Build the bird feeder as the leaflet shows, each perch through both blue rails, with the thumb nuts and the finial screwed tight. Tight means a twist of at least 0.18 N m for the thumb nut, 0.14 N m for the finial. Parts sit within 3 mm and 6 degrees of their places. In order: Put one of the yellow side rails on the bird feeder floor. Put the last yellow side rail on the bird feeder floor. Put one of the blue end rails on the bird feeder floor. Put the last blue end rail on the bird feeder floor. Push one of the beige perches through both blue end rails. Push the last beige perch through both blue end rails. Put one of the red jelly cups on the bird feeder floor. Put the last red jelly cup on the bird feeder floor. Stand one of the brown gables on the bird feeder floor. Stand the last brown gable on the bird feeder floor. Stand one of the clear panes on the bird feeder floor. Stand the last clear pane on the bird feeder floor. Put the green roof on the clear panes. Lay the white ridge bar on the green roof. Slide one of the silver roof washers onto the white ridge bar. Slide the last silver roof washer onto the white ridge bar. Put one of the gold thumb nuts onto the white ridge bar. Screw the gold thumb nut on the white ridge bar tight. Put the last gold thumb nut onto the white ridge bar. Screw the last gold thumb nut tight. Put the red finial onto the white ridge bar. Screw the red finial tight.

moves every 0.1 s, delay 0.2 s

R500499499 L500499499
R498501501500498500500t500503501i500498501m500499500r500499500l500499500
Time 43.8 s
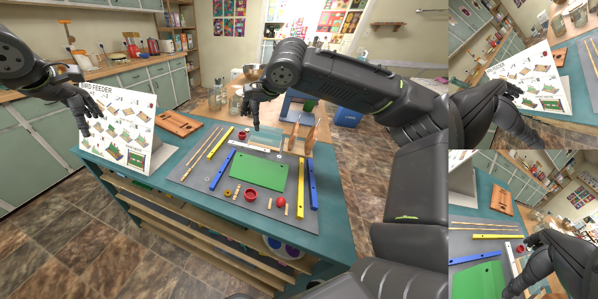C540 R520559355500600500468500595081t513490603i518589604m503589605r489590602l476588586e596534305 L416548331500600500532500405081t513510603i518411604m503410605r489410602l476412586e386524246 E482540

R495504504500496500500t500509502i500495501m500497500r500496500l500497502
R491509510500492500500t500501500i500497501m500499500r500496500e495498503
R488514515500487500500t500513503i500493502m500494501r500494500l500496502e493496504
R485517518501484500500t500501500i500497500m500497500r500498500l500501500
R482518520501483500500t500502500m500495500r500496500l500498501
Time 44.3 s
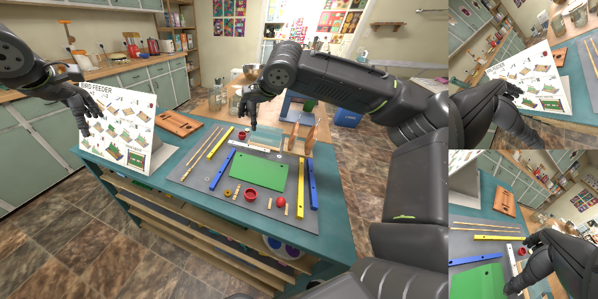C540 R518561358500600500462501592079t513495605i518585605m503588605r489586602l476585587e595534306 L416548331500600500532500405081t513510603i518411604m503410605r489410602l476412586e386524246 E482540

R482518521501483500500t500499499i500499499m500496500r500495500l500500501
R482518523500483501500t500501499i500498499m500496500l501495503
R483517523501483501500t500502500i500496500m500495500r500495500l501493503
R484516523501483501500t500503500i500495500m500496500r500495500l500496502e481507514
R483516522501482500500t500504500i500495500m500495500r500495500l500497501
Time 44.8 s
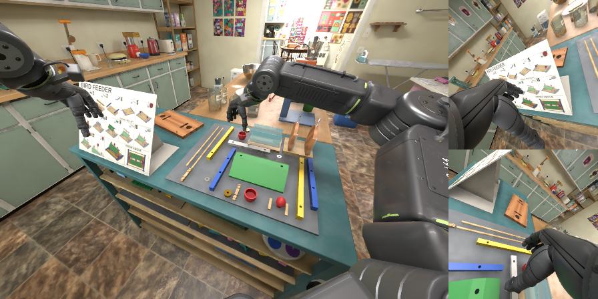C540 R510569367501600499439501580068t513499605i518580605m503581606r490579602l477582589e589536310 L416548331500600500532500405081t513510603i518411604m503410605r489410602l476412586e386524246 E482540

R482516521501482500500i500495500m500495500r500495500l500497501
R480517521501482501500t500508500i500495500m500495500r500495500l500497501
R480517521501483501500t500503500i500495500m500495500r500495500l500493501
R480517521500483500500t500508500i500495500m500495500r500495500
R481516521500483500500t500503500i500495500m500495500r500495500l500495500
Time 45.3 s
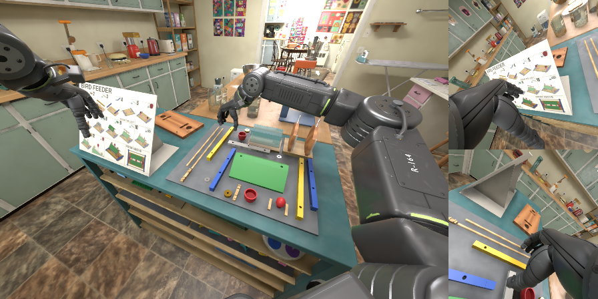C540 R502577377500600500420500560054t513506605i518572605m503573606r490572602l477576591e580540316 L416548331500600500532500405081t513510603i518411604m503410605r489410602l476412586e386524245 E482540

R484514519501485500500t500503500i500495500m500495500r500495500l500496500
R488512514501488500500t500503500i500496500m500495500l500496500
R493508507501492500500
Rt500503500l500499500
Rt500504499i500497499m500498499
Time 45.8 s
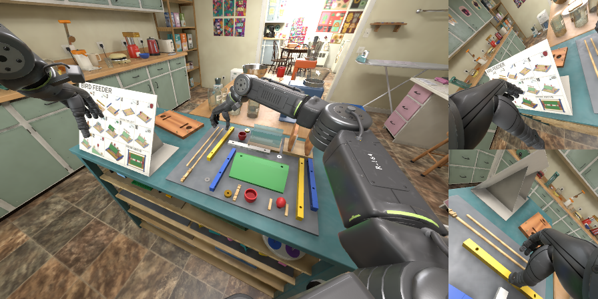C540 R495584386501600500408501540042t513511605i518565605m503566606r490565602l477567592e566546322 L416548331500600500532500405081t513510603i518411604m503410605r489410602l476412586e386524245 E482540

Rt501514498i500492499m500495499
Rt500503500i500498500m500499500
Rt500498500i500502500m500501500
Ri500505501
hold
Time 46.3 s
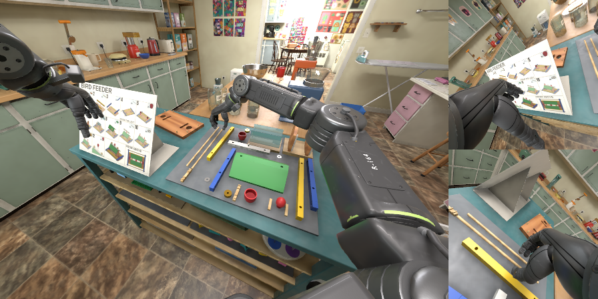C540 R495584386500600500408500538029t513520604i518560605m503562605r490565602l477566592e564547322 L416548331500600500532500405081t513510603i518411604m503410605r489410602l476412586e386524245 E482540

R501498498
hold
hold
hold
R500515500500501500500t500501500i500498499r500499500l500499500
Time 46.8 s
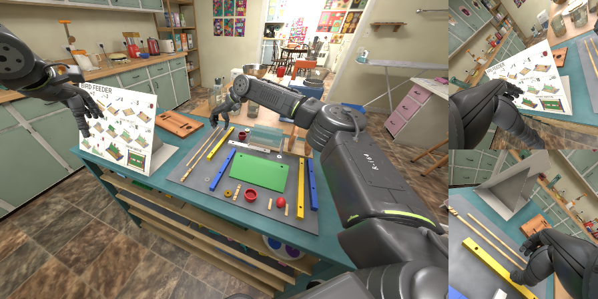C540 R495584386500600500408500538037t513514604i518564606m503564605r490565602l477566592e564547322 L416548331500600500532500405081t513510603i518411604m503410605r489410602l476412586e386524245 E482540

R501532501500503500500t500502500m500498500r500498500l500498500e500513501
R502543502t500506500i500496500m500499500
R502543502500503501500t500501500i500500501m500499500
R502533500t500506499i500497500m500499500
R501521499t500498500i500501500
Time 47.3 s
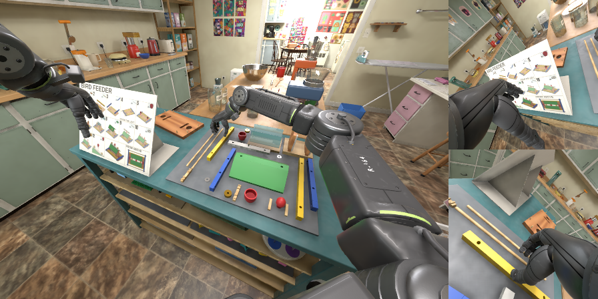C540 R495595387500600500409500541032t513518604i518562605m503563605r490563602l477565592e565550323 L416548331500600500532500405081t513510603i518411604m503410605r489410602l476412586e386524245 E482540

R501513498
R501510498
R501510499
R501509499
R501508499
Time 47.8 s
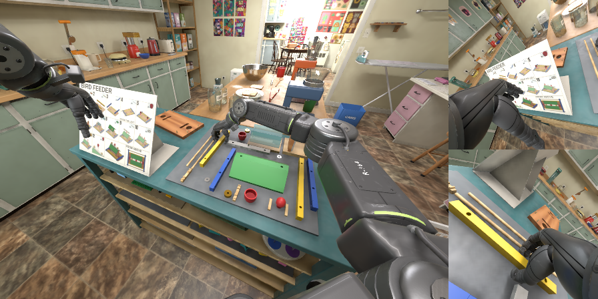C540 R495604387500600500409500542033t513517604i518562605m503562605r490563602l477564592e565556323 L416548331500600500532500405081t513510603i518411604m503410605r489410602l476412586e386524245 E482540

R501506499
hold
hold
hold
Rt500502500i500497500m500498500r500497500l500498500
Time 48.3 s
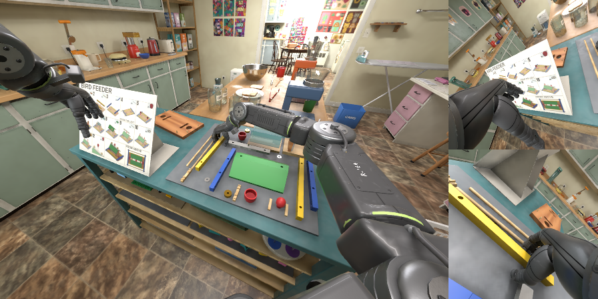C540 R496607387500600500409500542033t513516604i518562605m503562605r490563602l477564592e565558322 L416548331500600500532500405081t513510603i518411604m503410605r489410602l476412586e386524245 E482540

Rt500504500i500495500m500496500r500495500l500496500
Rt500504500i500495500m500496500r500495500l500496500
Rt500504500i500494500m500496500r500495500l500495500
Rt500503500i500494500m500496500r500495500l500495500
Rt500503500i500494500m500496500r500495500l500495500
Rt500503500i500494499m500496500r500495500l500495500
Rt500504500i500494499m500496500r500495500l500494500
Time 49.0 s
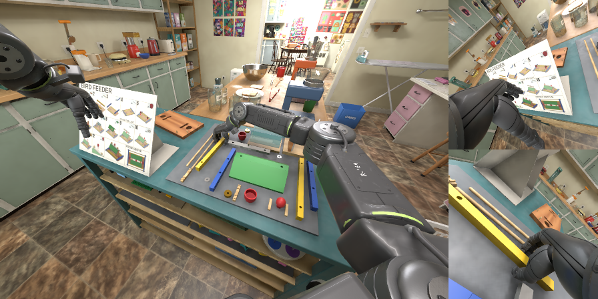C540 R496607387500600500409500542022t513521604i518555606m504557605r490556602l477558592e565558322 L416548331500600500532500405081t513510603i518411604m503410605r489410602l476412586e386524245 E482540

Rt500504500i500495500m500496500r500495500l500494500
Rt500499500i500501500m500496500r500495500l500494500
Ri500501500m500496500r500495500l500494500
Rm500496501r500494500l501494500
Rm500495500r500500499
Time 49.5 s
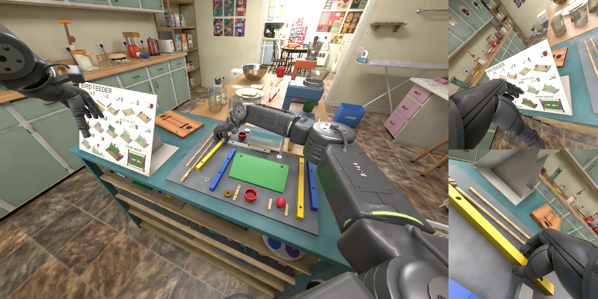C540 R495607387500600500409500542014t513523605i518550606m504551605r490549602l476550592e565558323 L416548331500600500532500405081t513510603i518411604m503410605r489410602l476412586e386524245 E482540

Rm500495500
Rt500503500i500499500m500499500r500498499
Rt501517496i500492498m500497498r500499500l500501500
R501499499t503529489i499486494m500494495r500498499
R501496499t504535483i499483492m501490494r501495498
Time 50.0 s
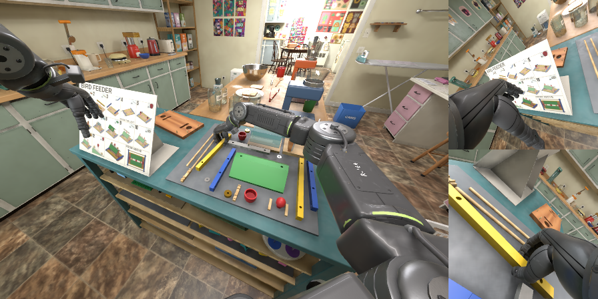C540 R496607387500600500409500542015t513521605i518551605m503546606r490546602l477544592e565558323 L416548331500600500532500405081t513510603i518411604m503410605r489410602l476412586e386524245 E482540

R501491498t503532484m501489494
R501485498t502532485i499481492m501487494l500498500e500490500
R502480498
R501477498i498481491
R500475497
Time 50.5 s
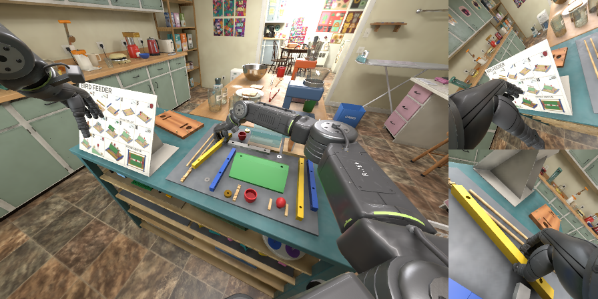C540 R496605387500600500409500542010t515526604i518549605m504547605r490545602l477545592e566556322 L416548331500600500532500405081t513510603i518411604m503410605r489410602l476412586e386524245 E482540

R499475498
R499476498
R500476499
R501476499
R501480499
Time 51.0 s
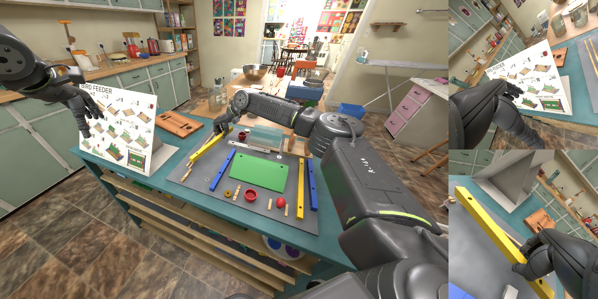C540 R496595387500600500409500542010t515525604i518549605m505546605r490544601l477543592e566551322 L416548331500600500532500405081t513510603i518411604m503410605r489410602l476412586e386524245 E482540

R500486499
R500492499
Rt500533484m499489494
hold
hold
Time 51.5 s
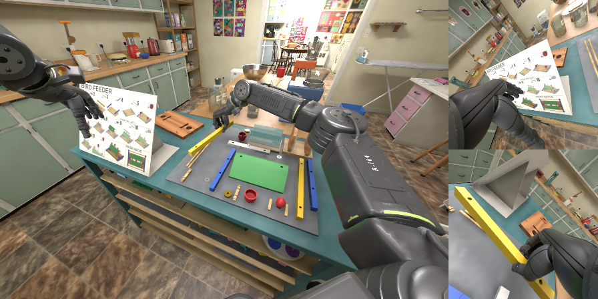C540 R496587387500600500409500542010t515525604i518549605m505546605r490544601l477543592e566548322 L416548331500600500532500405081t513510603i518411604m503410605r489410602l476412586e386524245 E482540

hold
R500497498 L500498498
R500492498t499532484e497491500 L500493498e501495502
R501484498e497483500 L501484499e501487502
R501475499e497476500 L501475499e502479502
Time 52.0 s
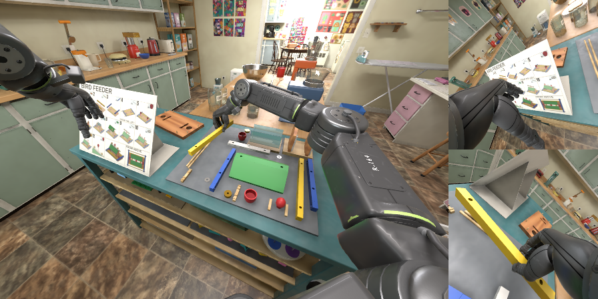C540 R496587387500600500409500542010t515525604i518549605m502546605r490544601l477543592e565548322 L416548331500600500532500405081t513510603i518411604m503410605r489410602l476412586e386524245 E482540

R501470499e497475501 L501470499e502475502
R500470499e496475501 L500470498e501474502
R500471498e497474501 L500472499e501474502
R500474498e497475501 L500474499e501475502
R500475499e498476501 L500476499e501476502
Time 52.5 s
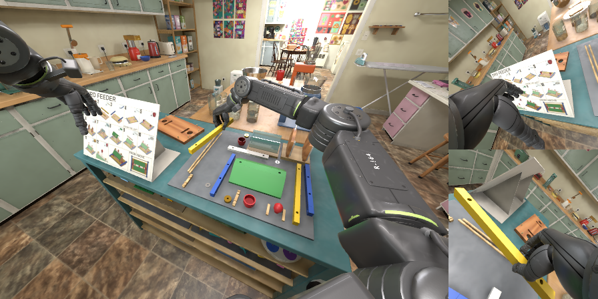C540 R496585387500600500409500542010t514525604i518549605m502546605r490544601l477543592e565548322 L416546331500600500532500405081t513510603i518411604m503410605r489410602l476412586e386524245 E482540

R501474499e497476501 L501474499e501476502
R501475499e497477501 L501475499e500476502
R501475498t498532484e498476501 L500475498e500475501
R500478498e498477501 L500478498e499476501
R500484498e498481501 L500484498e499481501
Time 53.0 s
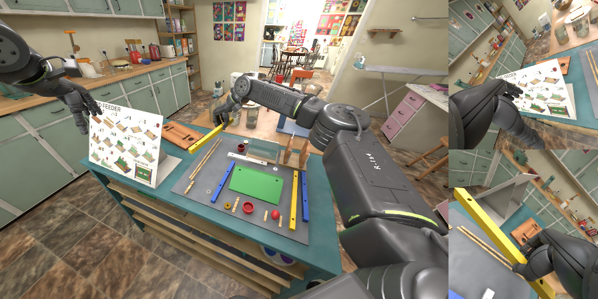C540 R496585387500600500409500542010t514525604i518549605m502546605r490544601l477543592e565547322 L416546331500600500532500405081t513510603i518411604m503410605r489410602l476412586e387524245 E482540

hold
hold
hold
hold
hold
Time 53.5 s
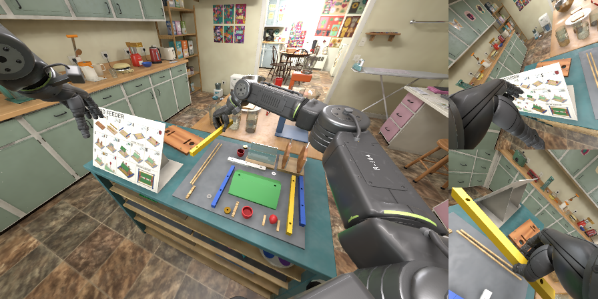C540 R496587387500600500409500542010t513525604i518549605m502546605r490544602l477543592e566547322 L416548331500600500532500405081t513510603i518411604m503410605r489410602l476412586e386524245 E482540

hold
R502498498
R504498498500501500500 B501501502
R507499498 B502501504
R509499497 B503501505
R512499496500501500500 B503502506
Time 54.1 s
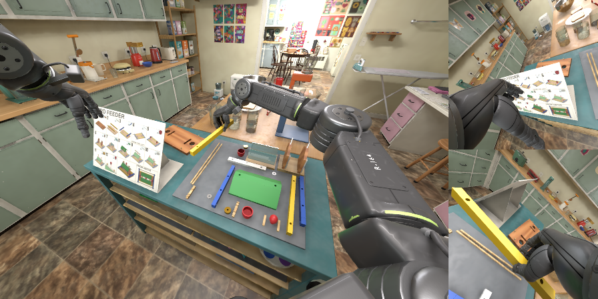C540 R496586387500600500410500543010t513525604i518548605m502546605r490544602l477543592e566547322 L416548331500600500532500405081t513510603i518411604m503410605r489410602l476412586e386524245 E482540

R516499495500502500500 B504503508
R519499494500503500500 B505503510
R521499494500503500500 B505503511
R524499494500503500500 B506504512
R527499492500503500500 B507505514
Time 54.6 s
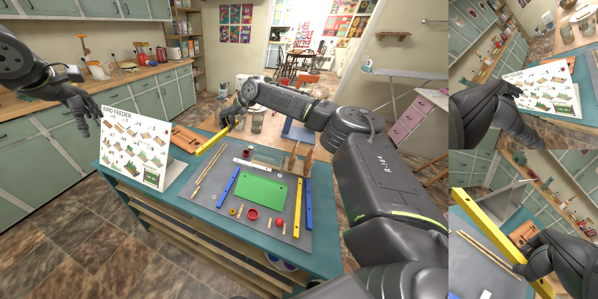C540 R503587385500600500411500545010t513525604i518548605m502546605r490544602l477543592e573547320 L416548331500600500532500405081t513510603i518411604m503410605r489410602l476412586e386524246 E482540

R529499491500503500500 B507505515
R530499490500504500500 B508505516
R533498489500504500500t498532484m502488494 B509506517
R536499488499504500500 B509506519
R537499487499504499500 B509506520
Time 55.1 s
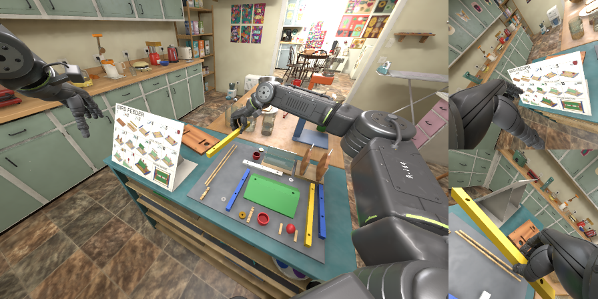C540 R515587382500600501413499550010t513525604i518548605m502546605r490544602l477543592e584548315 L416548331500600500532500405081t513510603i518411604m503410605r489410602l476412586e387524246 E482540

R539499486499505500500e528499480 B510507520
R540499485500505500500 B511507521
R541499484500505500500 B511507522
R542499483499505500500 B511507523
R544499481499506500500 L500500499 B511508523
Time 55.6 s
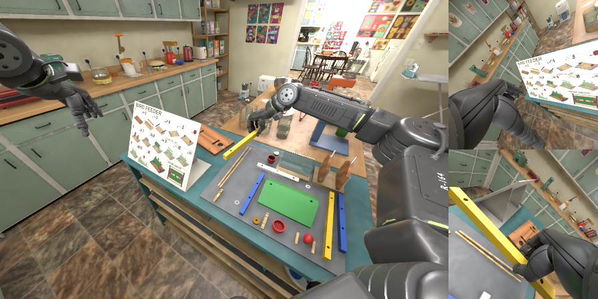C540 R532586377500600501417499556010t513525604i518548605m502546605r490545602l477543592e598547306 L416547331500600500532500405081t513510603i518411604m503410605r489410602l476412586e387524246 E482540

R544499479499506500500 B512508524
R544499478500506499500 B512508524
R544499478500506499500 B512508525
R545499477500506500500 B512508525
R545498476499506500500 B512508525
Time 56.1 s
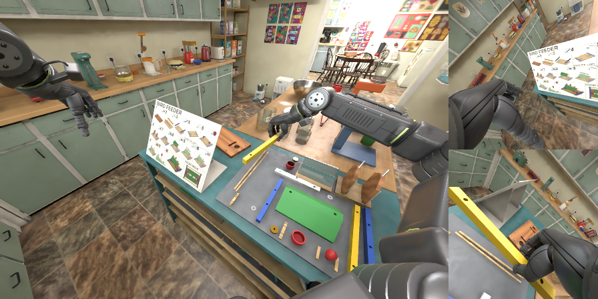C540 R552586369500600501422500563010t513525604i518548605m502546605r490545602l477543592e611550293 L416547331500600500532500405081t513510603i518411604m503410605r489410602l476412586e387524246 E482540

R544499475499505500500 B512508525
R543499474499505500500 B512508525
R542499474499506500500 B512508524
R541499473500506500500 B512508524
R541499473500506499500 B512508524
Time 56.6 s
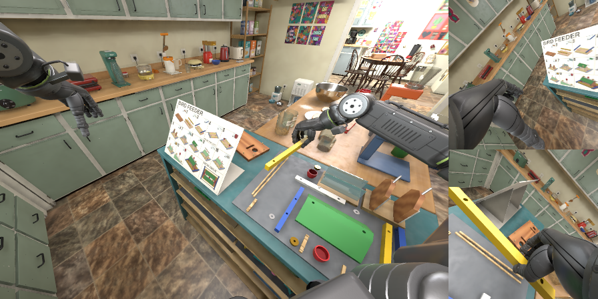C540 R572586358500600501428499570010t513525604i518548605m502546605r490545602l477543592e620554277 L416547331500600500532500405081t513510603i518411604m503410605r489410602l476412586e387524246 E482540

R539499472500505499500 B512508524
R538499472499505500500 B511507523
R536499472499505500500 B511507522
R535499473499505500500e503510470 B510507521
R533499474500505500500 B510507521
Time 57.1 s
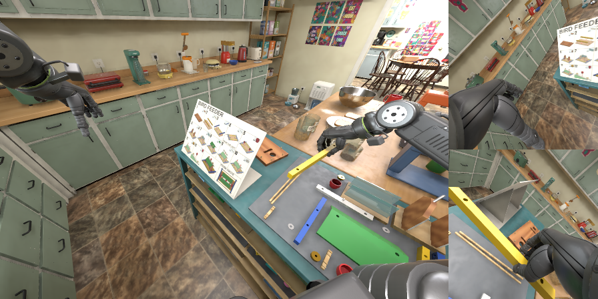C540 R590586347500600501435500576010t513525604i518548605m502546605r490545602l477543592e625557260 L416547331500600500532500405081t513510603i518411604m503410605r489410602l476412586e387524246 E482540

R531499474500505500500 B510506520
R529500475500505500500 B509506519
R527499476499504500500 B509506517
R525499476499504500500 B508505516
R523498478499504499500 B507505515
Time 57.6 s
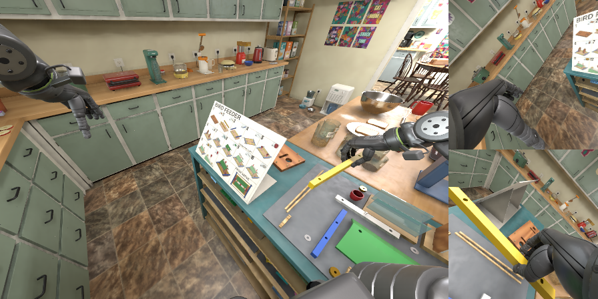C540 R604587336500600501441499581010t512525604i518548605m502546605r490545602l477543592e626562247 L416549332500600500532500405081t513510603i518411604m503410605r489410602l476412586e386524246 E482540

R521499480500504499500 B507505514
R519498481500503500500 B507504513
R516499483500502500500 B506503512
R515500485500502500500e498506489 B505503510
R513499487500502500500 B504503508
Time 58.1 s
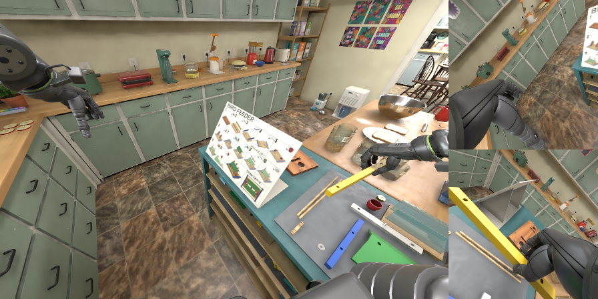C540 R614587327500600500445500584010t512525604i518548605m502546605r490545602l477543592e625564238 L416549332500600500532500405081t513510603i518411604m503410605r489410602l476412586e386524246 E482540

R510499488500502500500 B503502507
R507499490 B502502505
R505499493 B502501504
R503499495
hold
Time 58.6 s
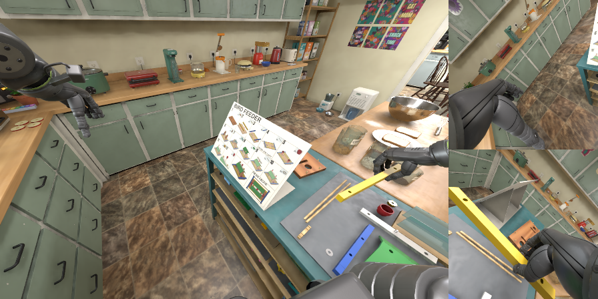C540 R619587323500600500447500585010t512525604i518548605m502546605r490545602l477543592e624565234 L416548332500600500532500405081t513510603i518411604m503410605r489410602l476412586e386524246 E482540

R501500498500501500500
R500499498
L499499498
hold
hold
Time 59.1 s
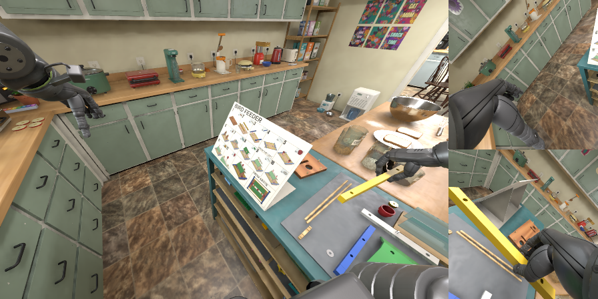C540 R620587322500600500448500585010t512525604i518548605m502546605r490545602l477543592e623565234 L416548332500600500532500405081t513510603i518411604m503410605r489410602l476412586e386524246 E482540

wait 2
R501500501500502500500 L503502500501502500500
R503502504500505500500e501493500 L507505502502503500500e501498501
R506505509500508500500e502487501 L513509506502506500500
R508507513500511500500t499532485r500496498l500499499e502482502 L518513509503508499500
R510508517500513500500e502482504 L522516512504510499500
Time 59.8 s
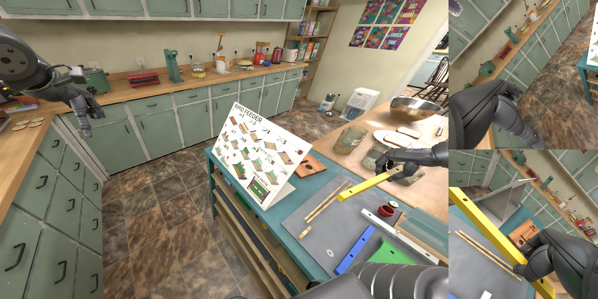C540 R620587323500600500450500587010t512525604i518548605m502546605r490545602l477543592e623565234 L417549332500600501530501405081t513510603i518411604m503410605r489410602l476412586e386524246 E482540

R509508518501514500500 L523516513504510499500
R509509517501514500500 L522517512504510499500
R508509516501514499500 L522515512504510499500
R509509515500514499500 L522515512504510499500
R508508515500514500500 L523516513504510499500
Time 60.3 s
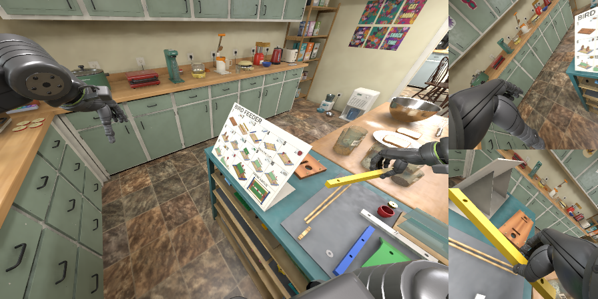C540 R624592330500600500467500595010t512525604i518548605m502546605r489545602l476543591e624559236 L426556338501600505517505402081t513510603i518411604m503410605r489410602l476412586e387527251 E482540

R505508516500516500500 L523517513505510499500
R500509517501517500500 L522517513505510499500
R495509517501517499500 L522516512504510499500
R493509516501517499500 L522516512504510499500
R493508516501518500500 L522516511504510499500e508508512
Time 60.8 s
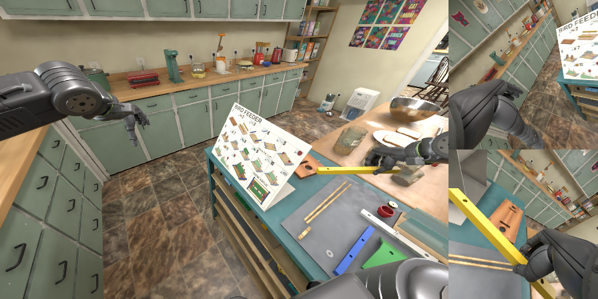C540 R627596338500600499490501600010t512525604i518548605m502546605r489545602l476543591e625557241 L437564345503599511502511401081t513510603i518411604m503410605r489410602l476412586e389531257 E482540

R495508516500518500500 L522516511505510499500
R495508517500518500500 L522515510505510499500
R494509516500518500500 L523515510504510499500
R493509516501518500500 L522515511504510499500
R493509516501518499500 L522517512504510499500
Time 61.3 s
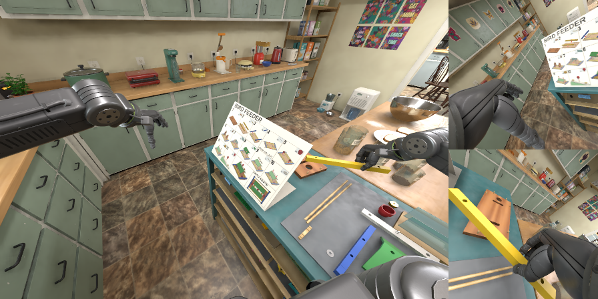C540 R625600346500600499517501599010t512525604i518548605m502546605r489545602l476543591e625555248 L447570351506598516486517402081t513510603i518411604m503410605r489410602l476412586e392534262 E482540

R494508517501518499500 L521517513505510499500
R494508517500518499500 L521518514505510499500
R494508517500518500500 L521517514505510499500
R494509516500517500500 L522516513504509499500e514511515
R494509517501517500500 L523515512504509499500
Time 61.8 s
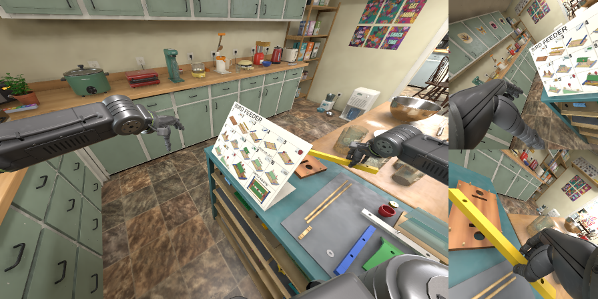C540 R623604354500600500544500590010t512525604i518548605m502546605r489545602l476543591e625554257 L457577357510597521472523407081t513510603i518411604m503410605r489410602l476412586e396540269 E482540

R494508517501518500500 L524515511504510499500
R493508517500518499500 L524515512505510499500
R493509517500518499500 L523517512505510499500
R493510516500517499500t501533485 L523517513505510499500
R493509515500517500500 L522516513504509499500
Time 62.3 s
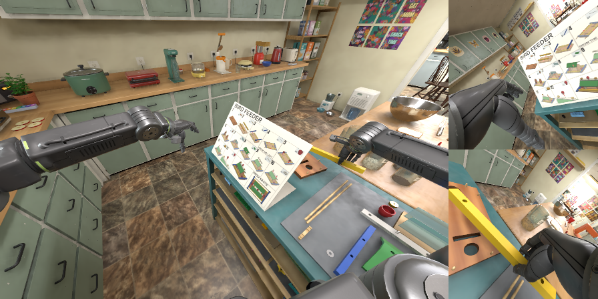C540 R620609362500600500567500575010t512525604i518548605m502546605r489545602l476543591e622555270 L468585363514596525458529414081t513510603i518411604m503410605r489410602l476412586e403545275 E482540

R495507512500514500500 L517512511504508499500
R496504509501511500500 L512509508503506499500
R497501505
R498499501
hold
